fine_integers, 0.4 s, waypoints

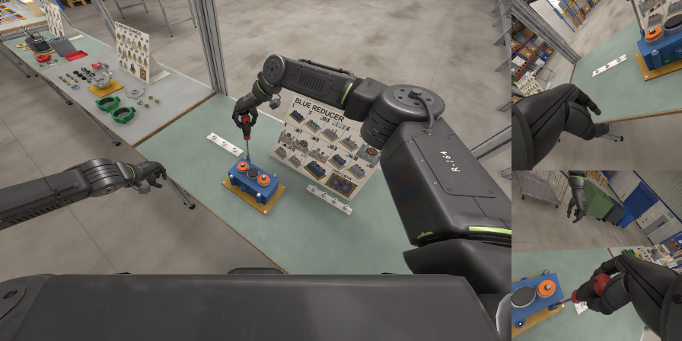R 590 35 1145, 0 -1 -100, 7 100 -1, 25, tips 8 21 104, 20 58 105, 6 58 105, -8 34 54, -17 33 48. L 421 323 1042, 0 0 -100, -99 17 0, 10, tips 13 -24 105, 13 -56 106, 5 -37 62, -9 -34 55, -18 -33 50. Base. Head 0 56. Camera 126 2 1549, 56 0 -83, 0 -100 0
59003,3502,114539,1112,31360,-108,2473,832,2072,10372,2019,5764,10508,561,5846,10461,-832,3405,5365,-1745,3256,4826,42118,32341,104246,20241,-24008,-19,991,1303,-2366,10498,1265,-5562,10572,536,-3674,6235,-855,-3390,5534,-1807,-3325,4975,0,0,0,5,9762

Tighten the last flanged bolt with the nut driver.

58977,3462,114583,7305,30535,17,973,1922,5167,9168,1821,4197,10014,465,4314,9857,-830,3403,5091,-1733,3259,4562,42115,32430,104207,20196,-24023,16,963,1349,-2295,10497,1258,-5543,10567,528,-3596,6175,-857,-3387,5500,-1810,-3335,4966,-1,-38,8,-22,9756
